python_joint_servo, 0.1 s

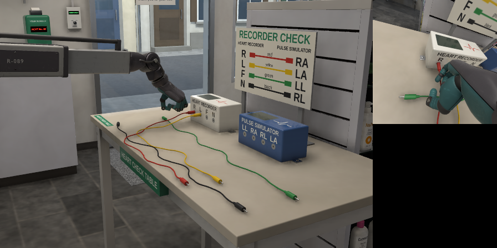R joints -14 84 209 -12 -54 52, 821 182 884, 0 29 -96, 88 -46 -14, 5, tips 17 30 104, 18 65 105, 6 36 86, -8 31 78, -18 32 70. Torso joints 655. Base. Camera 173 -1234 1270, 43 86 -27, 89 -45 0
arm.servo_j([-0.238, 1.472, 0.209, -0.211, -0.951, 0.902])
arm.gripper.move(0.005)
arm.move_thumb(0.017, 0.030, 0.104)
arm.move_index(0.018, 0.065, 0.105)
arm.move_middle(0.006, 0.036, 0.086)
arm.move_ring(-0.008, 0.031, 0.078)
arm.move_little(-0.018, 0.032, 0.070)
torso.move(0.655)
base.move(0.000, 0.000, 0.000)

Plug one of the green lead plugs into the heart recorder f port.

arm.servo_j([-0.235, 1.452, 0.195, -0.102, -0.839, 0.642])
arm.move_middle(0.006, 0.036, 0.087)
arm.move_ring(-0.008, 0.031, 0.077)
arm.move_little(-0.018, 0.032, 0.071)
